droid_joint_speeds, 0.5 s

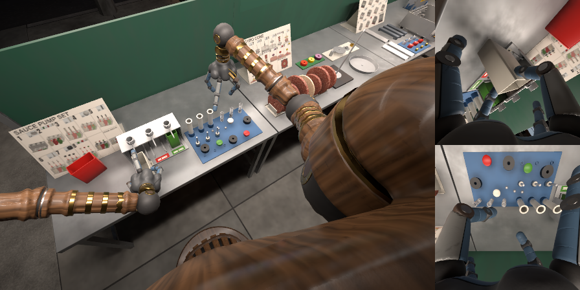R joints 52 54 -64 86 50 -107 -28, 736 -409 1086, 0 0 -100, 68 73 0, 70, tips 0 -45 179, 145 0 159, 0 44 178, -146 0 157. L joints 31 71 -142 118 -4 -86 35, 572 106 926, 76 2 -65, -2 100 1, 51, tips 0 34 178, 116 0 177, 0 -37 178, -116 0 177. Torso joints 544. Base. Camera 98 -34 1773, 45 -25 -86, -48 -88 0

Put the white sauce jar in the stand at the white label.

[0.00, 0.00, 0.00, 0.00, 0.00, 0.00, 0.00, 0.64, 0.000, 0.000, 0.000, 0.000, 0.000, 0.000, 0.000, 0.000, 0.000, 0.000, 0.000, 0.000, 0.01, 0.12, 0.13, -0.10, 0.23, 0.26, -0.10, 0.82, 0.000, 0.000, 0.000, 0.000, 0.000, 0.000, 0.000, 0.000, 0.000, 0.000, 0.000, 0.000, -0.001, 0.000, 0.000, 0.000]
